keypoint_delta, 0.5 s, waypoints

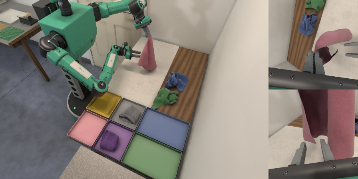R 44 860 1039, 95 29 11, 11 0 -99, 36. L 105 656 1007, 48 85 -22, -80 53 27, 2. Base. Camera 1013, 0 79 61, 100 0 0

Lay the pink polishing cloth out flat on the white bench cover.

R556520485483495540503494545 L500500501497502500504498498 B500500500
